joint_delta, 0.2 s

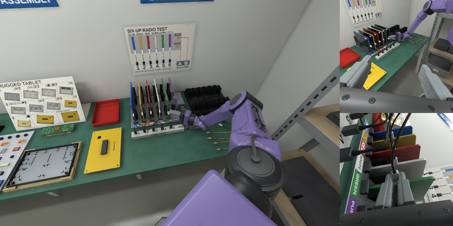R joints 75 66 40 71 101 -79 -52, 547 -463 893, 90 43 2, -2 0 100, 12. L joints 149 108 41 127 -14 -76 128, 383 217 1187, 13 -95 -30, -98 -8 -18, 94. Torso joints 818. Base. Head -42 47. Camera 109 -54 1534, 50 -46 -73, -67 -74 0

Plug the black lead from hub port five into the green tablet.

R497497503496503502499494 L500500499500501500500500 B500500500
